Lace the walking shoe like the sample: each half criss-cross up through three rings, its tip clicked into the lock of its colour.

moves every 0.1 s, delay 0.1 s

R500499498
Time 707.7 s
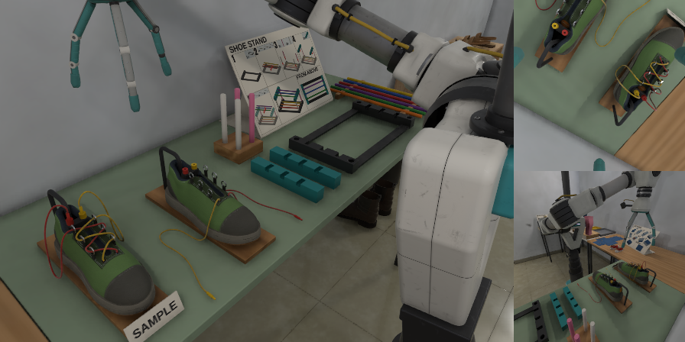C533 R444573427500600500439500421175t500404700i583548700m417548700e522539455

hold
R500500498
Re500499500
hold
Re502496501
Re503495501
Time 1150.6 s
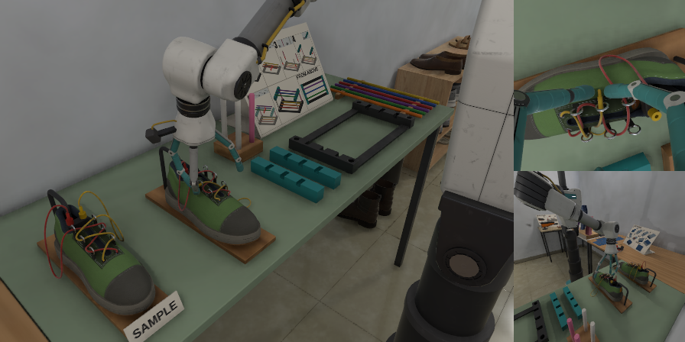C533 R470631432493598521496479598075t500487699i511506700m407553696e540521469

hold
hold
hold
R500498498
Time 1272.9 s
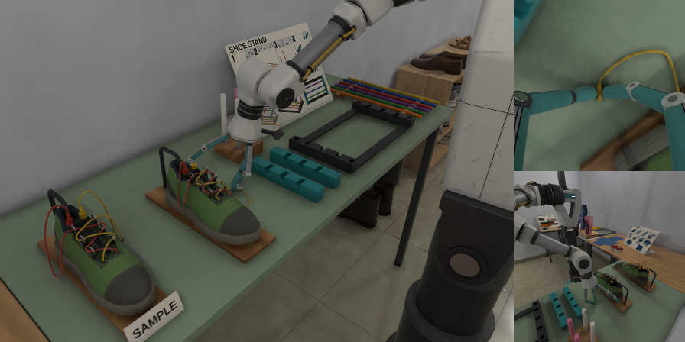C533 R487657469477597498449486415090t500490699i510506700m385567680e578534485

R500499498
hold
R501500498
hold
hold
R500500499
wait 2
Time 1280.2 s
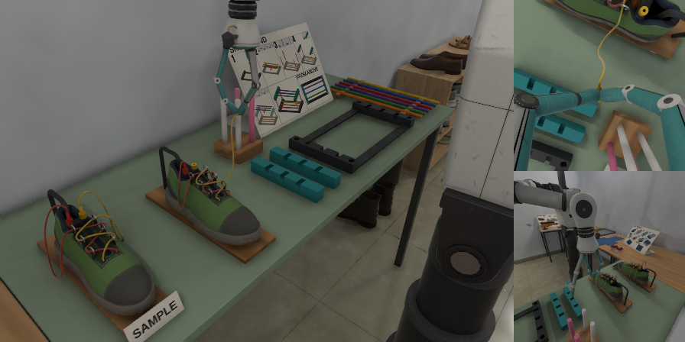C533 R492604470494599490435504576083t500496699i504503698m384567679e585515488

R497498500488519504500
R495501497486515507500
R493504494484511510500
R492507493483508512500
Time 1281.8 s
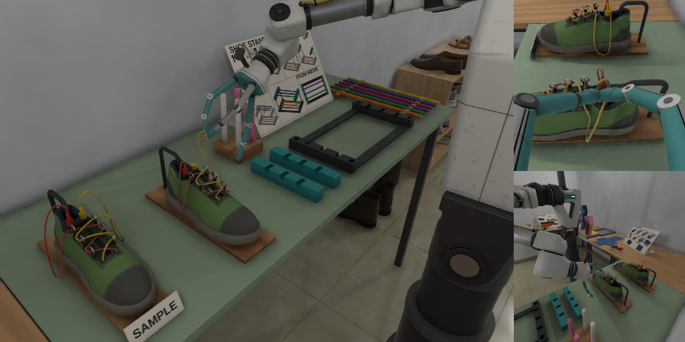C533 R475614456441554440456542580082t500496699i504503698m384567679e602539487

R490510487492502508500
R494505491
hold
R499500497499501501500
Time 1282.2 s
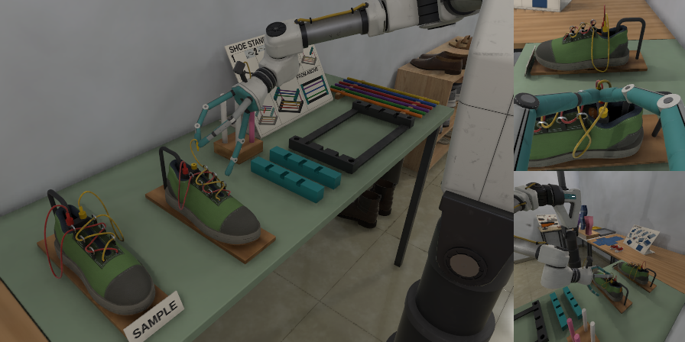C533 R471616452436543437454545577082t500496699i504503698m384567679e600547485

hold
hold
hold
hold
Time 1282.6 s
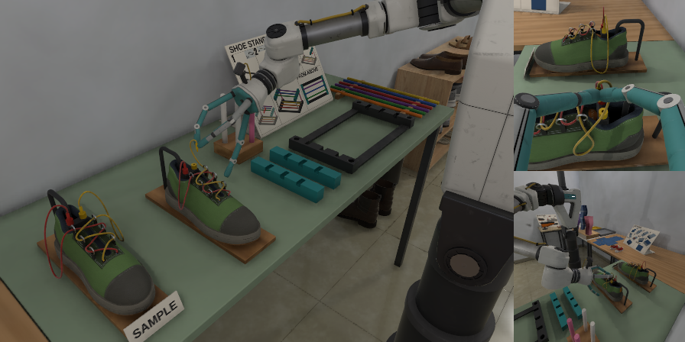C533 R471617452435542437455545577082t500496699i504503698m384567679e601548485

hold
hold
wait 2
R500500499
R500502499499499500500
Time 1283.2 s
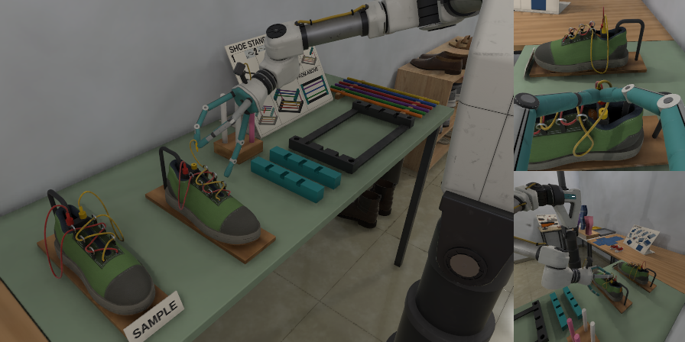C533 R471617452435542437455545577082t500496699i504503698m384567679e601548485

R499504500
R498505500498500500500
R497505501498500501500
R498505501498500501500
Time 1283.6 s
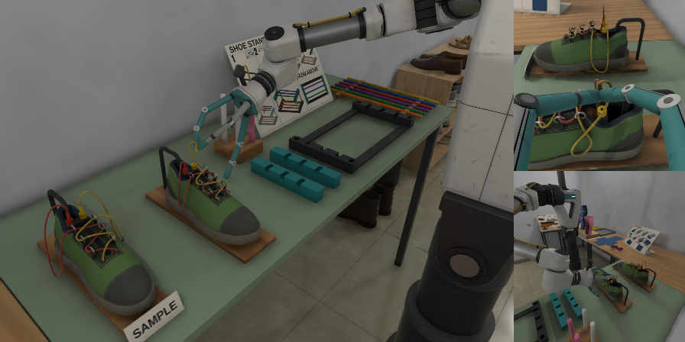C533 R470618453435541436454547576082t500496699i504503698m384567679e599549484

R499506500
R499506499499500500500
R499507497
R499507497
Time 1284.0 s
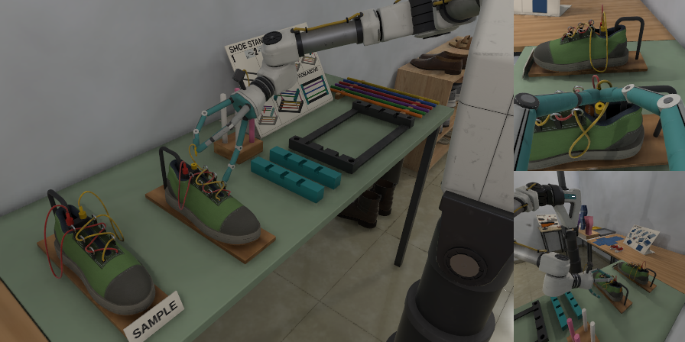C533 R470620453435539435454548575082t500496699i504503698m384567679e598552484

R498506496
R498504495
R497503494
hold
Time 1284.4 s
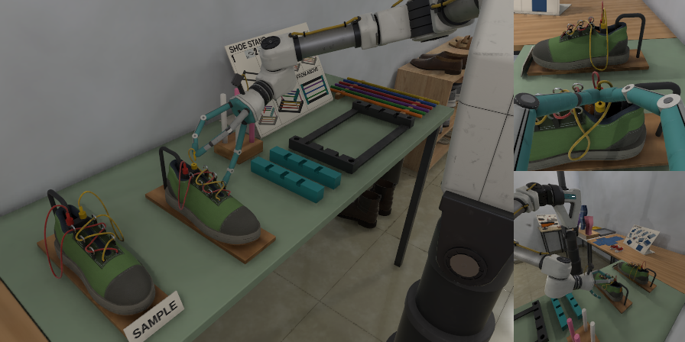C533 R469623452435539435454548575082t500496699i504503698m384567679e597554483

R499500496
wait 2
R500499498
hold
R500499499
hold
R500499499
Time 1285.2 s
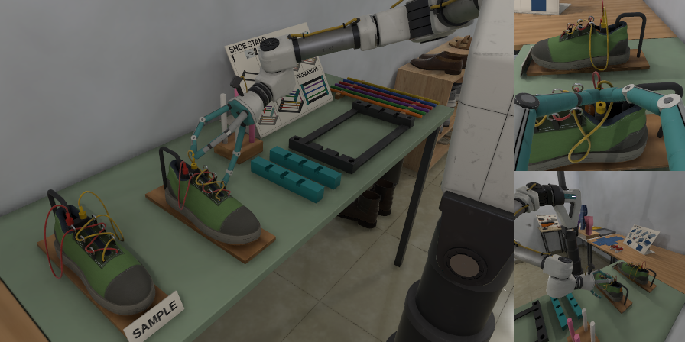C533 R468623451435539435454548575082t500496699i504503698m384567679e596554483

R500500499
R500501498
hold
R500500498
hold
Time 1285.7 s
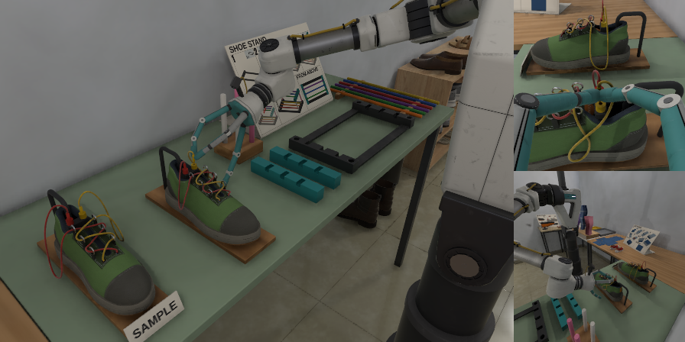C533 R468624452435539435454548575082t500496699i504503698m384567679e596554483

hold
R500500498
hold
R500500499
R501500499
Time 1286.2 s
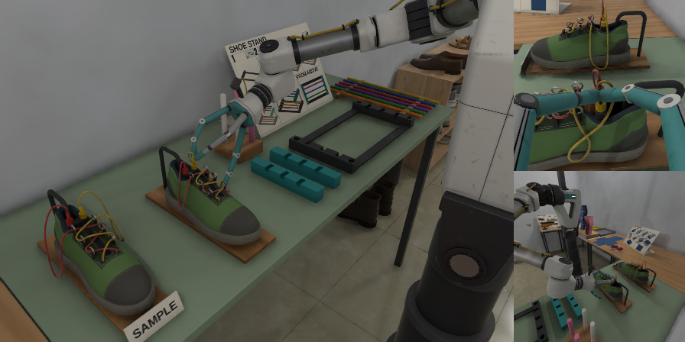C533 R468624451435539435454548575082t500496699i504503698m384567679e596555482

R501500499
hold
R500500499
hold
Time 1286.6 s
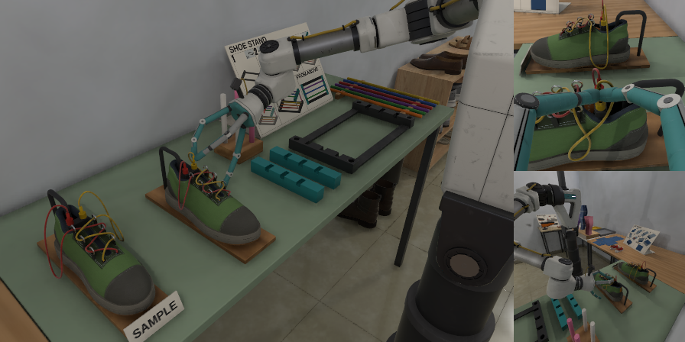C533 R468625452435539435454548575083t500496699i504503698m384567679e596555482

hold
hold
hold
R500500499
hold
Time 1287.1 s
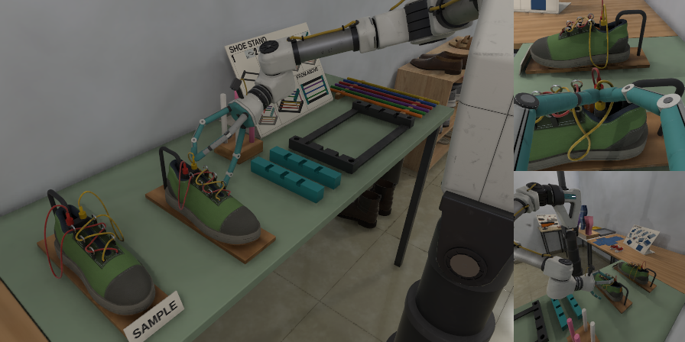C533 R468625452435539435454548575083t500496699i504503698m384567679e596555482

hold
hold
hold
hold
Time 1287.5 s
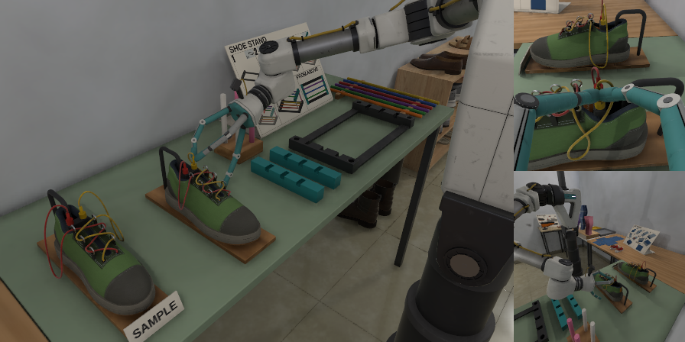C533 R468625452435539435454548575083t500496699i505502698m384567679e596555482

Rt500494500i505503499
Rt500496499i504502499
hold
Rt500493500i507504501
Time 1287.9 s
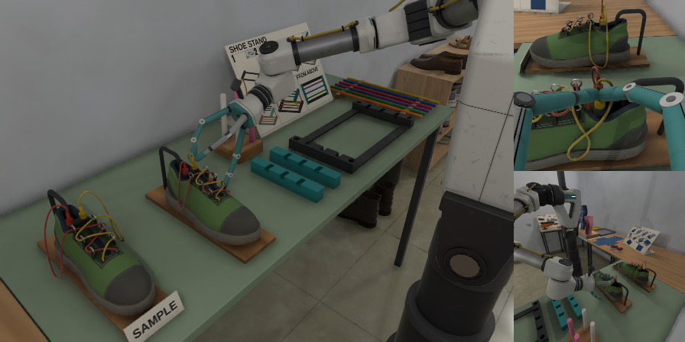C533 R468625452435539435454548575087t500492698i507503697m384567679e596555482

Rt500492501i505504501
Rt500494501i504503501
Ri501501501
hold
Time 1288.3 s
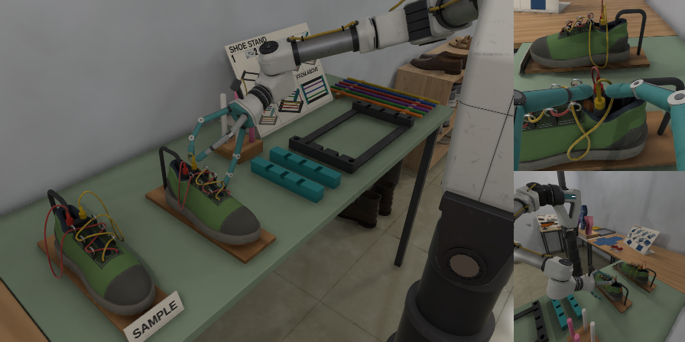C533 R468625452435539435454548575097t500484699i514508699m384567679e596555482

R500499499i500500501
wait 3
R501496499
R503493500
R503488501
R503484501e504489504
R502482500501500499500
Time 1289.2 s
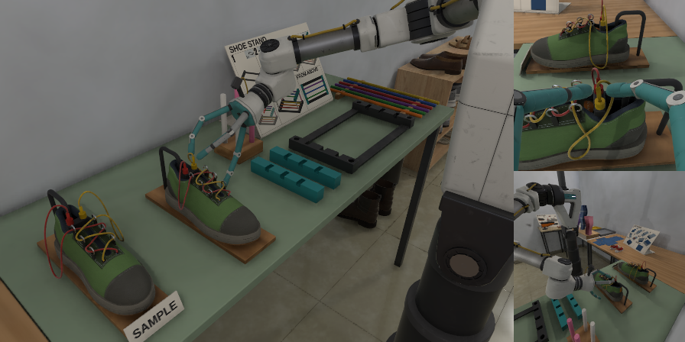C533 R469624452435539435454548575097t500484699i514508700m384567679e597554483

R502481500502499498500
R501484498506497496500
R499486498510495493500
R497488497513494491500
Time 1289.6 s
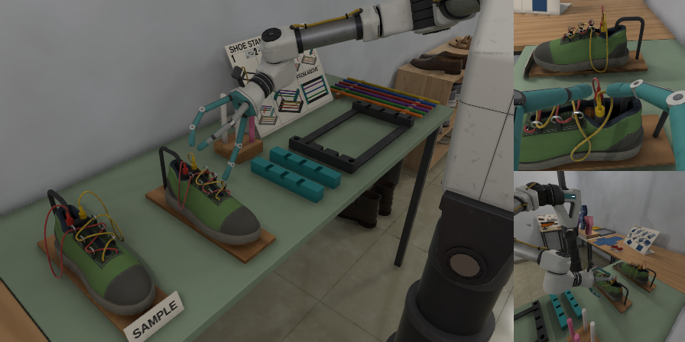C533 R470619453437542435454547576097t500484699i513508700m384567679e598549484

R496489497514494490500
R497489497515493490500
R497489496515493491500
R497488496515493491500
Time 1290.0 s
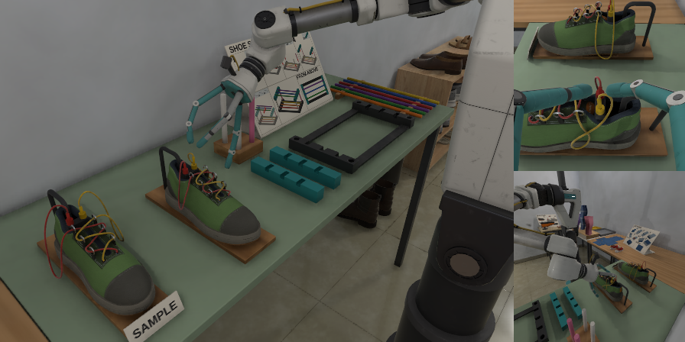C533 R469616453447558439453540579097t500484699i513508700m384567679e593540487

R497489496514494491500
R497491497512495491500
R498493497510496493500e484482500
R499495498
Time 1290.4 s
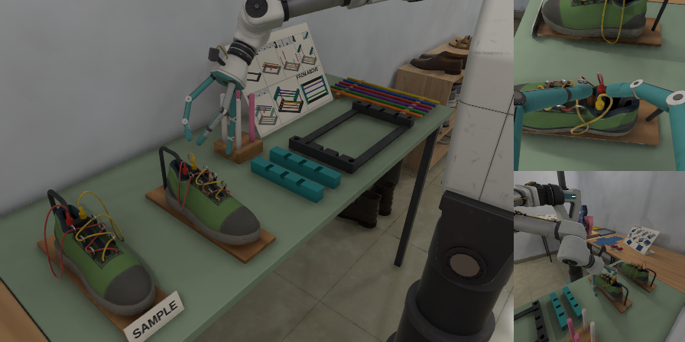C533 R469614452458572445451532581097t500484699i513508700m384567679e587533488

hold
hold
hold
Rt500498501i502501500m507496506
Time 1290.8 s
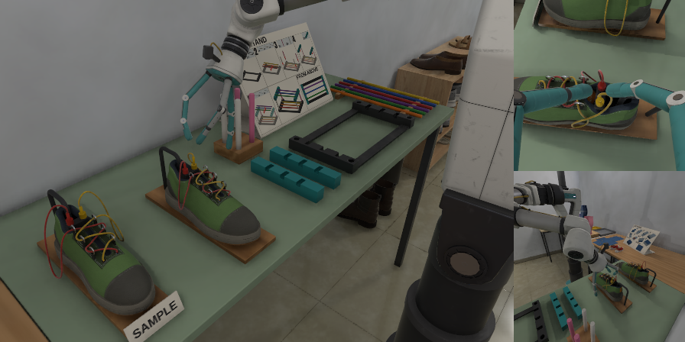C533 R469613452462577448450530581097t500484699i513508700m384567679e585529488

Rm517490512
Rt500499500m517490512
Rm518490511
Rm518489510
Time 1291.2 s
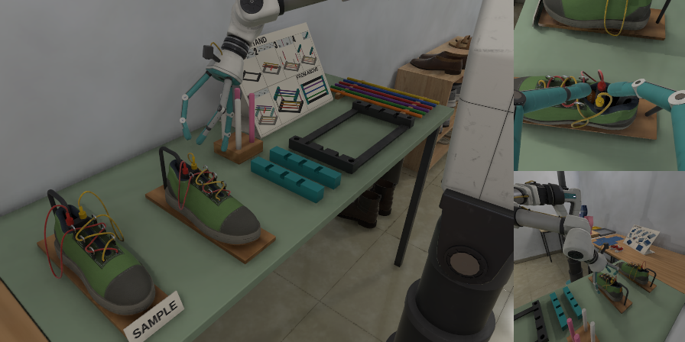C533 R469613452461577448450530581088t500483700i515509700m398558690e585529488

Rm519489509
Rm519489508
Rm519489506
Rm520489505
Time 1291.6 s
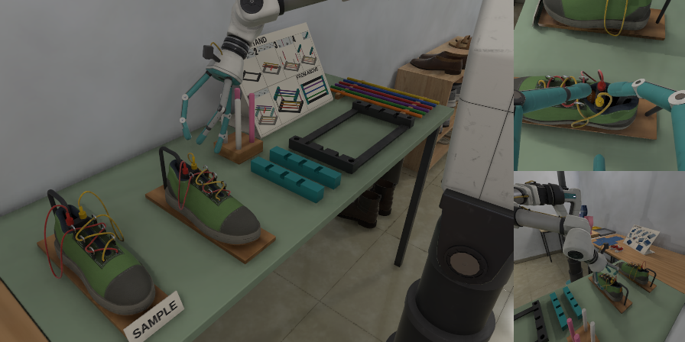C533 R469613452461576448450530581071t500483699i515509700m421545702e585529488

Rm520489504
Rm520489503
Rm520489502
Rm520489500
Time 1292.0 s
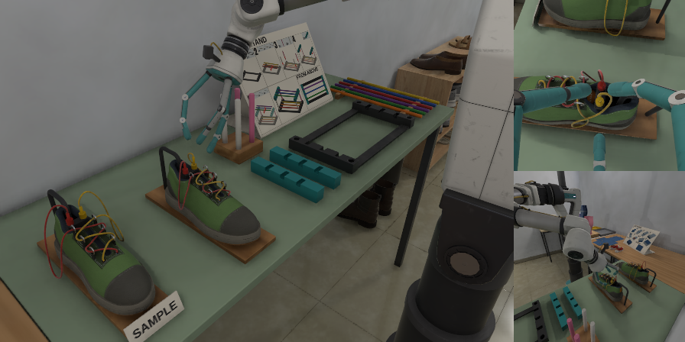C533 R469613452461576448450530581049t500483699i515509700m450529708e585529488

Rm517490499
R500499498502499499500m512492498
R499498498504499498500m509494498
R498497497507497496500m508496497
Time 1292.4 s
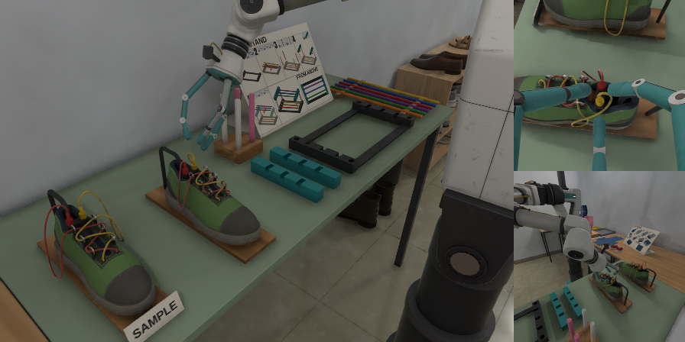C533 R469614452462577449450530581034t500483699i515509700m469518707e584529488

R497496495509496494500m507496497
R496497494511495493500m506497497
R496497493512495492500m506496497
R496497494513495492500m506497497
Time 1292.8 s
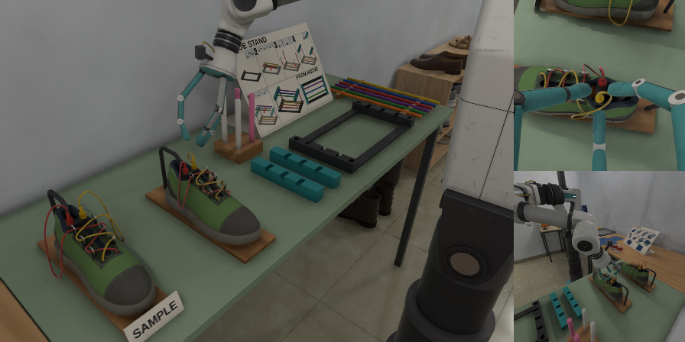C533 R468613452470584456448524582026t500483699i515509700m479512703e580526487

R496496494513494492500m505497497
R496497494513494492500
R497497494513494492500
R497497494514494492500e474485491
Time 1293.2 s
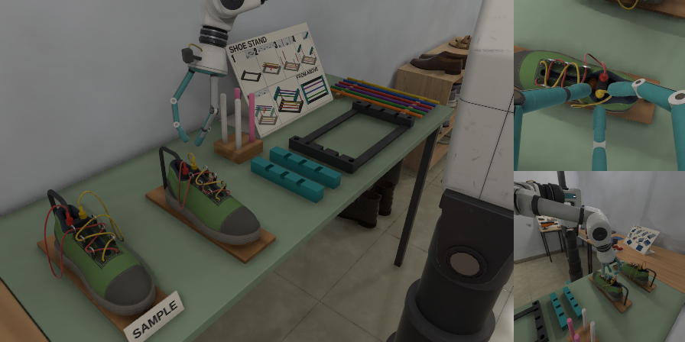C533 R467613451481592467444517581022t500483699i515509700m485509700e571521485

R497497493514494493500
R496498493513494493500
R496501493513495493500
R496505494514495493500
